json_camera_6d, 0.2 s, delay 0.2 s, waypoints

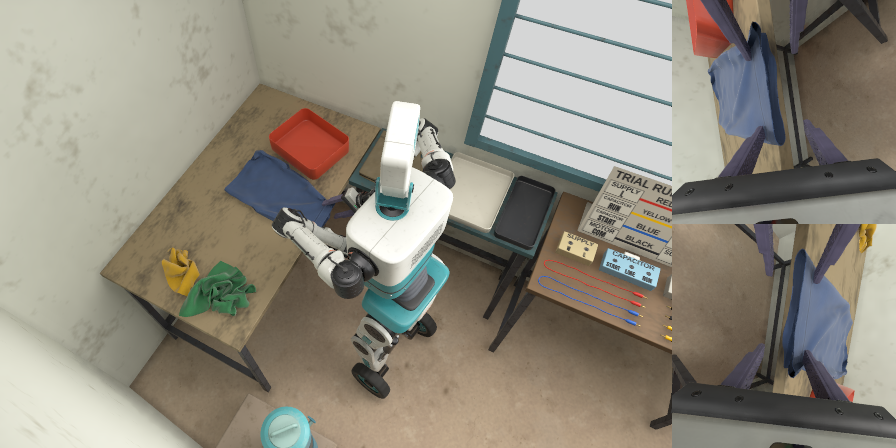R -20 -62 2150, -72 17 67, -60 -65 -48, 71. L -89 53 2088, -53 -12 84, 60 65 48, 72. Base. Camera 2596, -4 -52 -85
{"right": {"position": [-0.020, -0.062, 2.150], "rotation": [-0.354, 0.744, -0.566, -0.597, -0.646, -0.475], "gripper": 0.071}, "left": {"position": [-0.089, 0.053, 2.088], "rotation": [0.599, -0.754, 0.272, 0.597, 0.646, 0.476], "gripper": 0.072}, "base": [0.000, 0.000, 0.000]}

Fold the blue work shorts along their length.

{"right": {"position": [-0.019, -0.058, 2.154], "rotation": [-0.356, 0.744, -0.566, -0.597, -0.647, -0.474], "gripper": 0.071}, "left": {"position": [-0.089, 0.054, 2.090], "rotation": [0.598, -0.754, 0.272, 0.598, 0.645, 0.476], "gripper": 0.072}, "base": [0.000, 0.000, 0.000]}
